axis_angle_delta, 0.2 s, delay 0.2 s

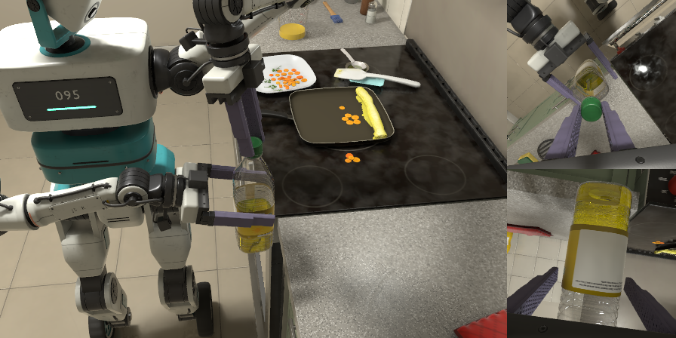R 332 385 152, 0 98 -22, -100 0 -1, 116. L 330 362 296, 11 18 -98, -86 51 0, 35. Camera 1008 300 839, -74 7 -67, 10 99 -1

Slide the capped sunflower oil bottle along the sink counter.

right position: 0.0 -0.3 0.0; rotation: -0.94 -0.02 -0.35 0.1; gripper: 12.8
left position: 0.0 0.1 0.2; gripper: 0.0
